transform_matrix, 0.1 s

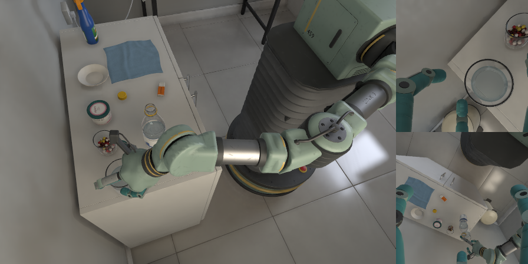R 375 -78 1335, 0 0 -100, 0 100 0, 142, tips 0 -82 147, 71 41 147, -71 41 147. L 810 236 925, 63 -23 -74, -34 -94 0, 95, tips 0 98 138, 30 -17 147, -30 -17 147. Camera 725 486 1508, -22 -47 -86, -94 33 6
right matrix: -1.000 0.001 -0.001 0.375 0.001 1.000 -0.001 -0.078 0.001 -0.001 -1.000 1.335; gripper: 0.142; thumb: 0.000 -0.082 0.147; index: 0.071 0.041 0.147; middle: -0.071 0.041 0.147
left matrix: 0.696 -0.344 0.630 0.810 -0.251 -0.939 -0.234 0.236 0.673 0.005 -0.740 0.925; gripper: 0.095; thumb: 0.000 0.098 0.138; index: 0.030 -0.017 0.147; middle: -0.030 -0.017 0.147

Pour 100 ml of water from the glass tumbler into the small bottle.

right matrix: -1.000 0.001 0.000 0.375 0.001 1.000 0.000 -0.077 0.000 0.000 -1.000 1.335
left matrix: 0.696 -0.344 0.630 0.807 -0.252 -0.939 -0.235 0.233 0.672 0.005 -0.740 0.888; gripper: 0.094; thumb: 0.000 0.098 0.139
